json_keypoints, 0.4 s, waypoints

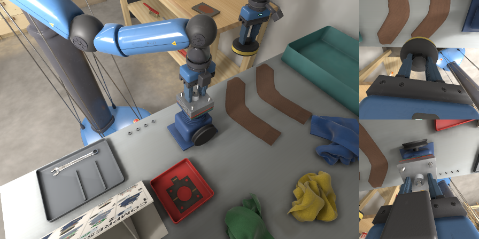R 641 -37 1081, 0 0 -100, -46 -89 0, 43. L 688 298 1107, 0 0 -100, -60 -80 0, 36. Base. Camera 830 -452 1589, -29 49 -82, 86 51 0
{"right": {"points": [641.4, -37.2, 1200.7, 655.9, -9.3, 1080.6, 626.6, -65.6, 1080.8]}, "left": {"points": [688.4, 298.9, 1227.0, 671.5, 276.2, 1107.1, 705.4, 320.8, 1106.9]}, "base": [0.0, 0.0, 0.000]}

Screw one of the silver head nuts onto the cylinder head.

{"right": {"points": [639.9, -38.2, 1225.1, 654.4, -10.2, 1105.0, 625.1, -66.6, 1105.2]}, "left": {"points": [688.0, 298.7, 1227.6, 682.1, 290.3, 1107.6, 694.2, 306.2, 1107.6]}, "base": [0.1, 0.0, 0.000]}
